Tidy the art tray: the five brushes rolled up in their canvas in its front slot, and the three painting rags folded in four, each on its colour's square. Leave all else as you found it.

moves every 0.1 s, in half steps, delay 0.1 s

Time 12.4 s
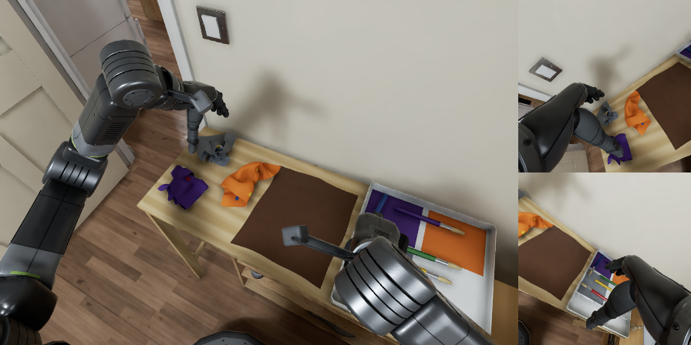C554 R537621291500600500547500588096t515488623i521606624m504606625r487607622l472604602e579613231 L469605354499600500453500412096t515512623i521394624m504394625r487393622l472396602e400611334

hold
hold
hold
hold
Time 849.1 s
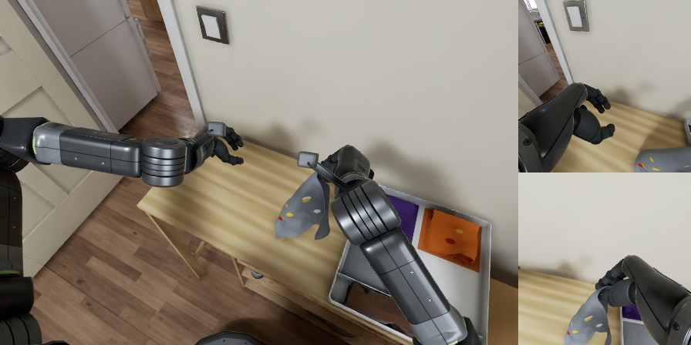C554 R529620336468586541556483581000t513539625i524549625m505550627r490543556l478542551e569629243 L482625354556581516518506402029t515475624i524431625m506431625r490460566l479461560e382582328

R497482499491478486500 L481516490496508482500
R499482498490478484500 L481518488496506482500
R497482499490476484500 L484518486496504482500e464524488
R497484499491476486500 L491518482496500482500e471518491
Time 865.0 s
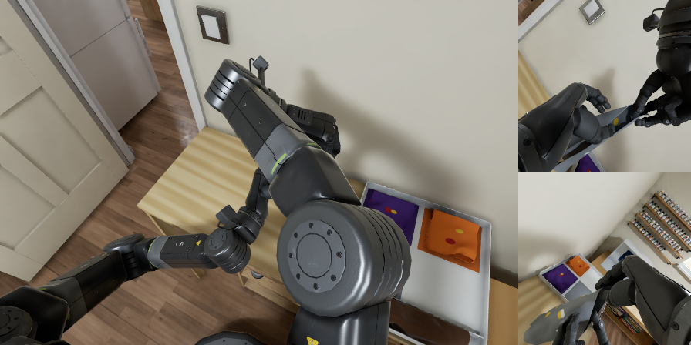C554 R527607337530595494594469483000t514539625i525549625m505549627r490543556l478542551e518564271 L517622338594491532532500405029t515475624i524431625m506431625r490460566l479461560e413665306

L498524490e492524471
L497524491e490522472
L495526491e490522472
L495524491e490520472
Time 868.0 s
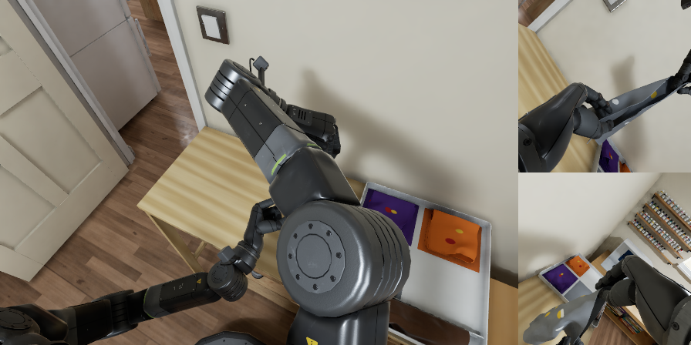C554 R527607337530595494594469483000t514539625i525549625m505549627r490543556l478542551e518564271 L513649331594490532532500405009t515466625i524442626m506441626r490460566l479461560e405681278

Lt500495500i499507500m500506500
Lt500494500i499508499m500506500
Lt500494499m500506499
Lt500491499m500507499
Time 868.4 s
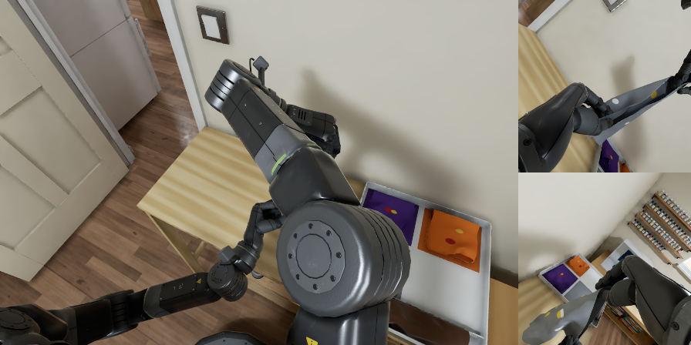C554 R527607337530595494594469483000t514539625i525549625m505549627r490543556l478542551e518564271 L513649331594490532532500405000t515463626i524449626m506447627r490460566l479461560e405681278

Lt501491497i499504499m500505497r500500499l500500499
Lt501485495i498507498m499507496r500500497l500500497
Lt501479492i497510496m499509494
Lr500500497
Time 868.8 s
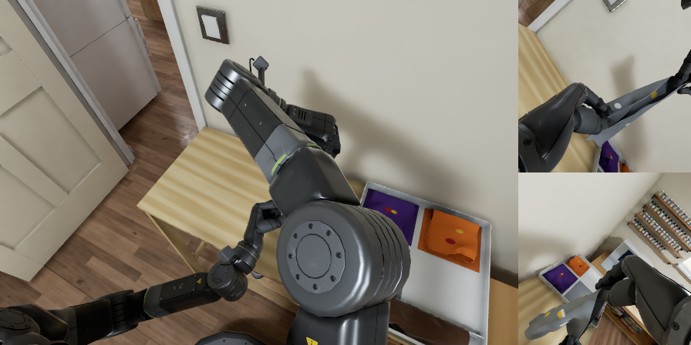C554 R527607337530595494594469483000t514539625i525549625m505549627r490543556l478542551e518564271 L513649331594490532532500405000t515463626i525450626m507448626r490460564l479461558e405681278

Lr500500497l501499498
Ll501499498
Lt501480493r500500497l501499498
Lr500500497l500500498
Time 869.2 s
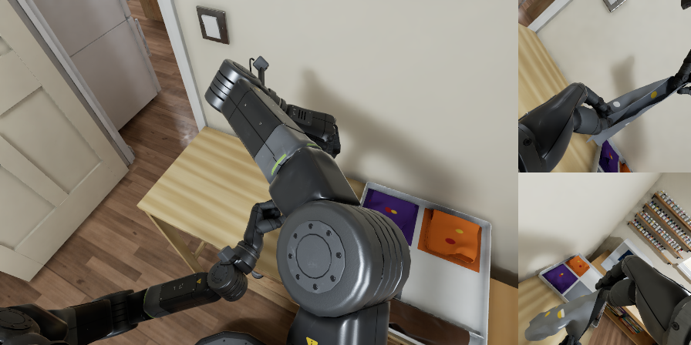C554 R527607337530595494594469483000t514539625i525549625m505549627r490543556l478542551e518564271 L513649331594490532532500405000t515462626i525451625m508448626r490460561l479460555e405681278

Ll500500498
Lr500499497l500500498
Ll500499498
hold
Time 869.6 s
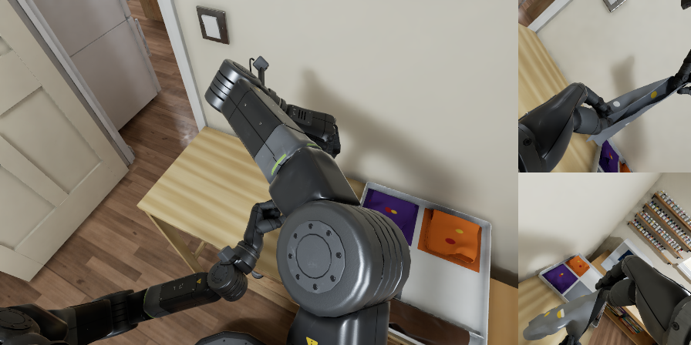C554 R527607337530595494594469483000t514539625i525549625m505549627r490543556l478542551e518564271 L513649331594490532532500405000t515462626i525451625m508448626r490459558l479460553e405681278

Lr499499499l500499499
Ll500499499
Lr500499499
Lr500499499
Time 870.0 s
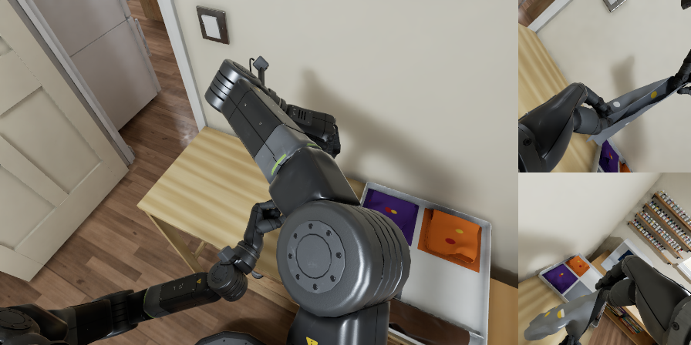C554 R527607337530595494594469483000t514539625i525549625m505549627r490543556l478542551e518564271 L513649331594490532532500405000t515462626i525451625m508448626r490458556l478458551e405681278

hold
L498496501501502502500
R502500495503494501500 L492492503500504506500r500499500
R502500493505486502500e535488485 L486488507498508511500
R502500489508480504500e551490482 L481482511498512518500
R502502489510478505500e557496482 L477478513498514524500
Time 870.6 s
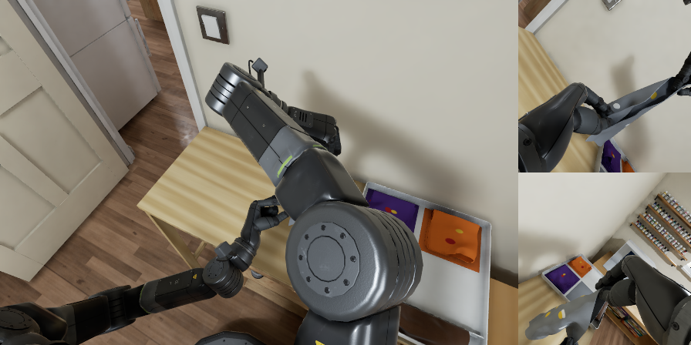C554 R527608336530595497595470487000t514539625i525549625m505549627r490543556l478542551e521562270 L512648332596495529529500404000t515462626i525451625m508448626r490457556l478458551e402680282

R503502490510478505500e556496478 L477480513498514524500
R503502490510476505500e544484474 L477480513498514524500
R502502489510476503500 L477480513496514525500
R502502489510476503500 L477478513496516525500
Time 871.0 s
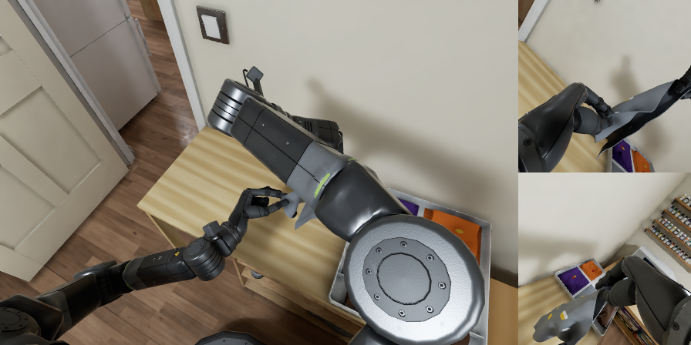C554 R527609335526596509596474501000t514539625i525550626m505549627r490543556l478542551e532560265 L507645335597512519519503402000t515462626i525451625m508448626r490457556l478458551e394672295

R502502489508476505500 L476478511498516524500
R502504489508476505500 L476478511498514524500
R502504489510476505500 L479478512496514525500
R503504490510476505500 L479478512496514525500
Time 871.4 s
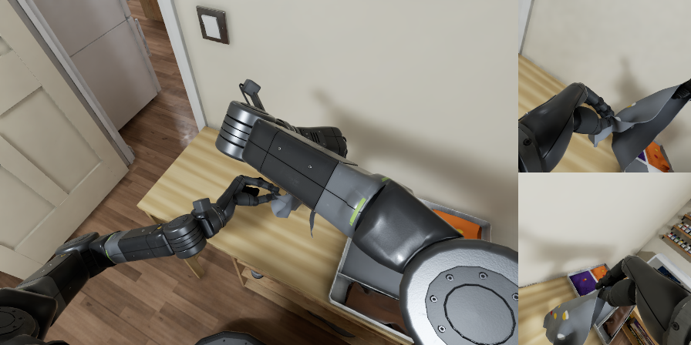C554 R527610334521596520595476517000t514539625i525550626m505549627r490543556l478542551e541558258 L502641337595530508507503400000t515462625i525451625m508448626r490457556l478458551e386660308

R505502490510476505500 L479478512498514524500
R505504490510476503500 L479478512498514524500
R502504489510476503500 L483478511503514525500
R502504489508476505500 L488478509508514523500e487444530
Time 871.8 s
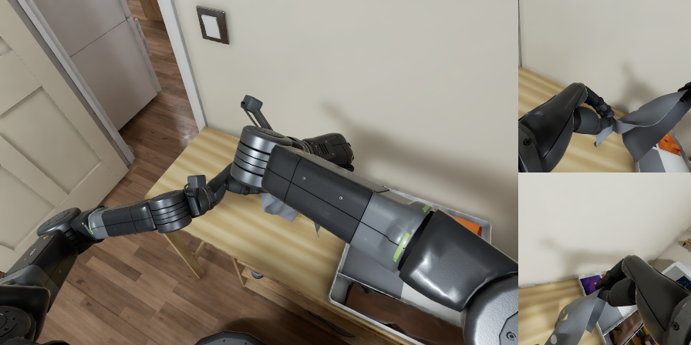C554 R528611333514594530592476533000t514539625i525550626m505549627r490543556l478542551e550559252 L497638340588547497497501400000t515462625i525451625m508447627r490457556l478458551e380647317

R505502490508476505500 L492480507513512523500
R505504490510476505500 L492480507514512522500
R505506490510476505500 L493478505514512522500
R502508489508476504500 L493478505514510522500
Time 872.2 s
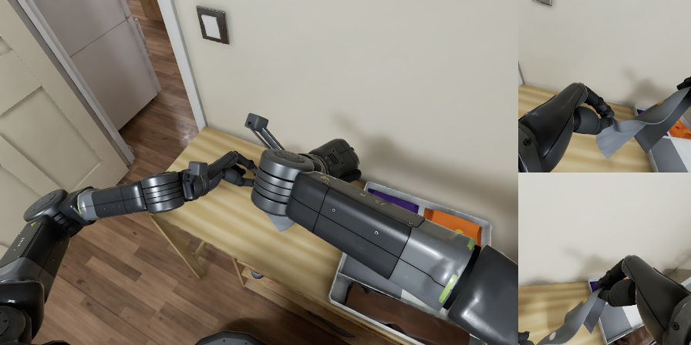C554 R528612332504592538585477547000t514539625i525550626m505549627r490543556l478542551e559561245 L494634342579561494486507401000t515462625i525451625m508447627r490457556l478458551e379637322

R502510489506476504500 L494478506514510521500
R503512486506476504500 L492480507514512521500
R503514486504474505500 L493478505516512522500
R504516488503474503500 L495478504516510522500
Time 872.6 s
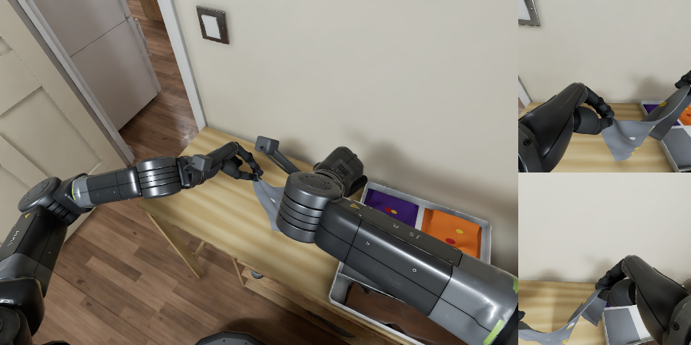C554 R528615330494590542576476561000t514539625i525550626m505549627r490543556l478542551e567566238 L492631344567574495477515404000t515462625i525451625m508447627r490457556l478458551e380629326

R504516488503474503500 L493478505514510522500
R502516487504474505500 L494480506514512521500
R502514487504474505500 L494480506514512521500
R502514489504476505500 L494480506514510521500
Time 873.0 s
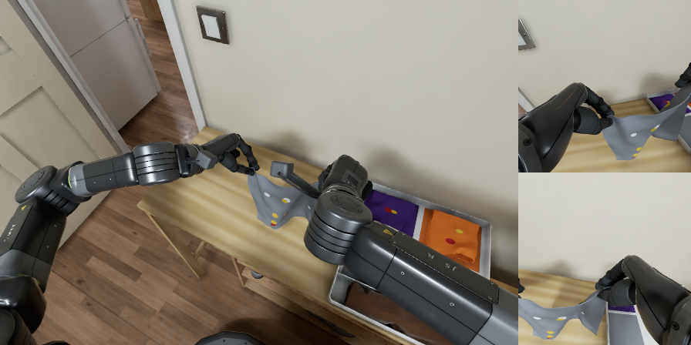C554 R529619328484589542563477574000t514539625i525550626m505549627r490543556l478542551e574572231 L490627346554584499466521408000t515462625i525451625m508447627r490457556l478458551e382623328

R501514491503478503500 L495482504513510519500
R501514491503480503500e515516476 L495484504512508517500
R502510493503484503500 L495486504509506514500
R501504496503490501500 L496490501505504509500
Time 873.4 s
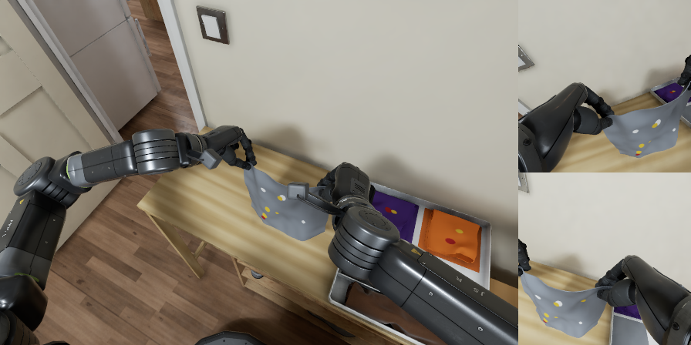C554 R529622326474588541551476583000t514539625i525550626m505549627r490543556l478542551e578577225 L488624347541591504456524413000t515462625i525451625m508447627r490457556l478458551e384618330

R499502496
hold
hold
hold
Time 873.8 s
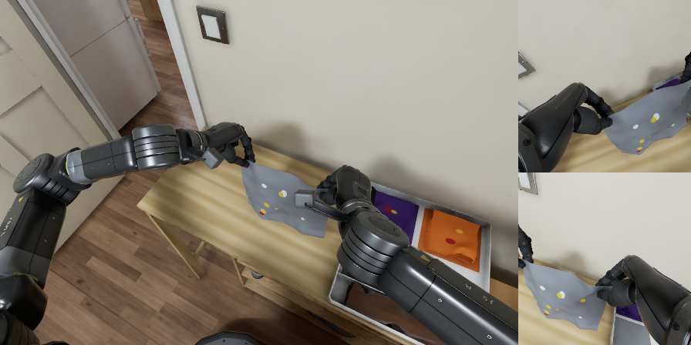C554 R529623325472587540547476585000t514539625i525550626m505549627r490543556l478542551e579578223 L488623348538592505454524415000t515462625i525451625m508447627r490457556l478458551e385616331

hold
hold
R497498499
hold
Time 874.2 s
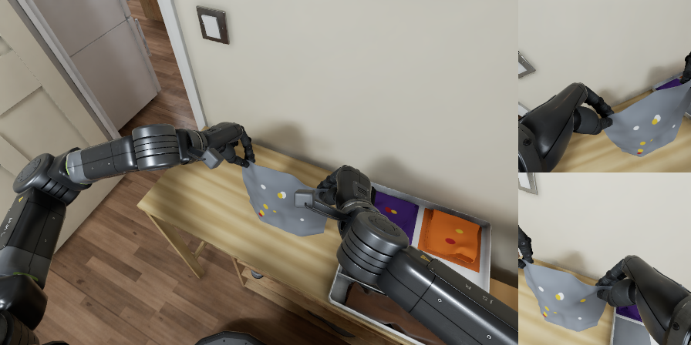C554 R529623325472587540547476585000t514539625i525550626m505549627r490543556l478542551e579578223 L488623348538592505454524415000t515462625i525451625m508447627r490457556l478458551e385616331

hold
hold
hold
hold
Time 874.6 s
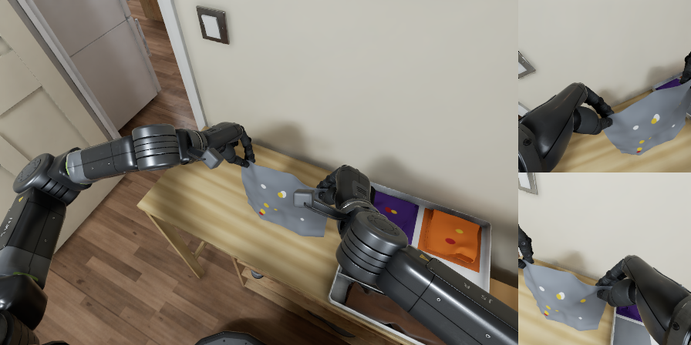C554 R529623325472587540547476585000t514539625i525550626m505549627r490543556l478542551e579578223 L488623348538592505454524415000t515462625i525451625m508447627r490457556l478458551e385616331

hold
hold
hold
hold
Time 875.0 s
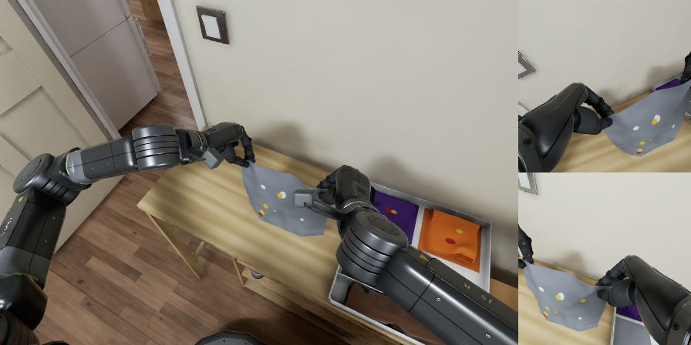C554 R529623325472587540547476585000t514539625i525550626m505549627r490543556l478542551e579578223 L488623348538592505454524415000t515462625i525451625m508447627r490457556l478458551e385616331

hold
hold
R506496511 L505496509503500501500
R515496524 L513496523
R521496535499500498500 L520498537
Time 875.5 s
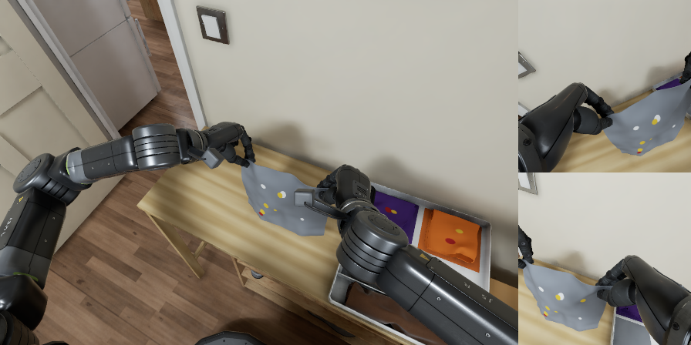C554 R529623326472587540547476585000t514539625i525550626m505549627r490543556l478542551e579578224 L488623349538592506454524415000t515462625i525451625m508447627r490457556l478458551e386616331

R524496542 L523498547501500502500e522492507
R525496546499500498500e486492526 L524496549503500503500e528488507
R527496546499500496500 L524496549e525494506
R527494546 L524496549503498501500
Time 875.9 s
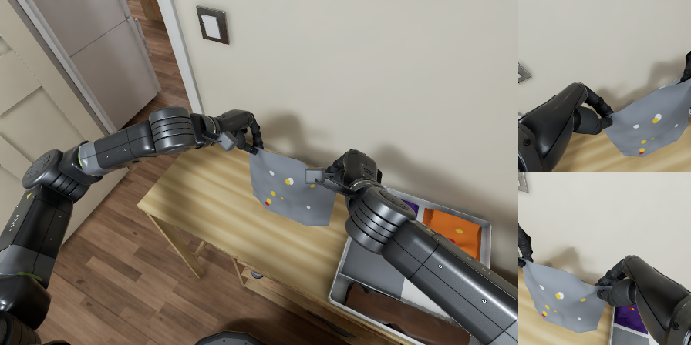C554 R534623336473588539547476585000t514539625i525550626m505549627r490543556l478542551e577578229 L493623358536593506453524415000t515462625i525451625m508447627r490457556l478458551e390615332

R526498544 L523496547503498501500
R526502544503500497500 L525498546504498501500
R529504545 L527502546506500498500
R529506545505500496500 L526504544508500497500
